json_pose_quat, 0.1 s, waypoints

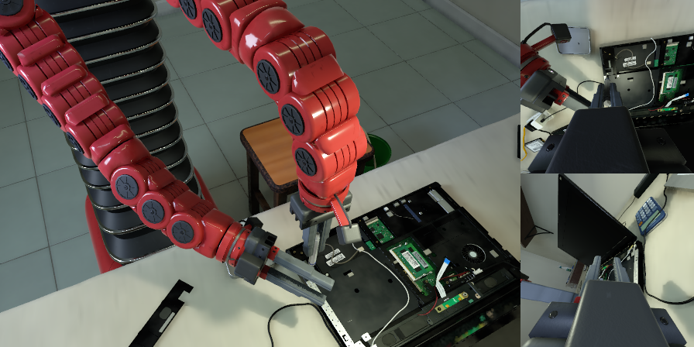R 760 172 112, 77 61 -16, 13 -40 -91, 24. L 692 196 125, -1 1 -100, 1 100 1, 10. Camera 1018 -49 763, -60 27 -75, 43 91 -1
{"right": {"position": [0.760, 0.172, 0.112], "rotation": [0.514, -0.739, 0.185, -0.393], "gripper": 0.024}, "left": {"position": [0.692, 0.196, 0.125], "rotation": [0.003, -0.004, -1.000, -0.003], "gripper": 0.010}}

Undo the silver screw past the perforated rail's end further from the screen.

{"right": {"position": [0.761, 0.173, 0.111], "rotation": [0.514, -0.740, 0.185, -0.393]}, "left": {"position": [0.692, 0.198, 0.121], "rotation": [0.005, 0.002, -1.000, -0.005], "gripper": 0.000}}
